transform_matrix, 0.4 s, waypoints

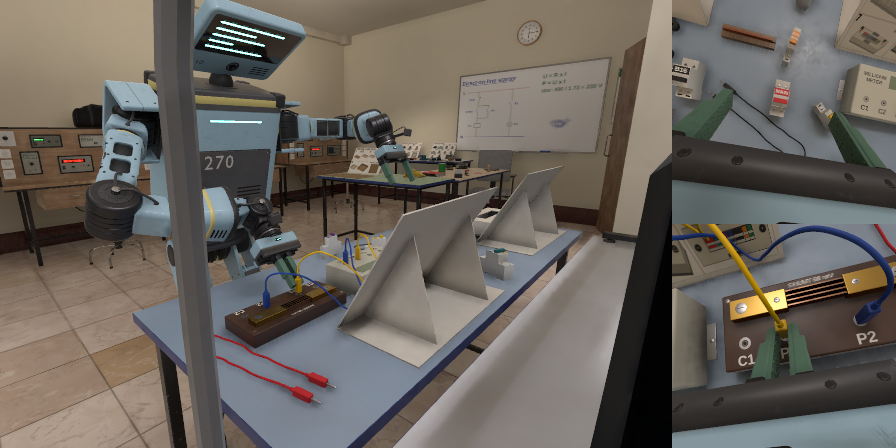R 479 -89 59, 71 0 -70, 0 -100 0, 11. L 414 447 244, 50 0 -87, 0 -100 0, 110. Base. Camera 1098 -587 390, -68 70 -24, 72 69 -1
right matrix: 0.703 -0.003 0.711 0.479 0.000 -1.000 -0.005 -0.089 0.711 0.003 -0.703 0.059; gripper: 0.011
left matrix: 0.866 0.003 0.500 0.414 0.002 -1.000 0.002 0.447 0.500 -0.001 -0.866 0.244; gripper: 0.110
base: 0.000 0.000 0.000

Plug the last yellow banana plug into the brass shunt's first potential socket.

right matrix: 0.708 -0.001 0.706 0.480 -0.002 -1.000 0.001 -0.088 0.706 -0.002 -0.708 0.047; gripper: 0.000
left matrix: 0.866 0.003 0.500 0.415 0.002 -1.000 0.002 0.447 0.500 -0.001 -0.866 0.244
